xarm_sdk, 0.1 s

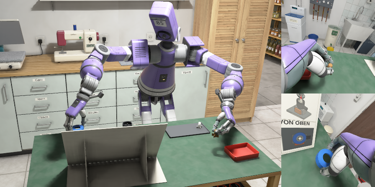R 601 -587 957, 0 0 -100, 62 -78 0, 52, tips 16 13 124, 24 81 125, 6 79 125, -10 43 56. L 717 81 941, 20 -70 -69, -96 -28 0, 9, tips 15 -33 124, 24 -56 126, 7 -57 125, -10 -41 60. Base. Camera 1861 -552 1650, -90 20 -38, 20 98 2
right.set_servo_cartesian([601.1, -587.2, 957.5, 179.8, -0.2, 38.4])
right.set_gripper_position(458)
right.move_thumb(15.9, 13.1, 124.2)
right.move_index(23.7, 80.8, 125.2)
right.move_middle(6.0, 78.8, 125.1)
right.move_ring(-10.2, 43.1, 56.1)
left.set_servo_cartesian([717.4, 81.1, 941.3, 179.7, -46.4, -73.7])
left.set_gripper_position(77)
left.move_thumb(15.2, -32.8, 124.4)
left.move_index(24.1, -55.5, 126.1)
left.move_middle(6.7, -57.5, 125.3)
left.move_ring(-9.8, -41.0, 60.3)
base.move(0.0, 0.0, 0.0)

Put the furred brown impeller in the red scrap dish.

right.set_servo_cartesian([601.1, -587.2, 957.8, 179.8, -0.2, 38.4])
right.set_gripper_position(325)
right.move_thumb(16.5, 26.5, 123.1)
right.move_index(23.5, 74.5, 124.6)
right.move_middle(6.5, 72.7, 123.5)
right.move_ring(-10.2, 43.2, 56.1)
left.set_servo_cartesian([738.8, 128.2, 922.6, 179.7, -46.5, -67.4])
left.set_gripper_position(0)
left.move_thumb(16.0, -38.7, 123.2)
left.move_index(23.2, -51.6, 124.8)
left.move_middle(6.5, -56.2, 124.7)
left.move_ring(-9.8, -41.0, 60.6)
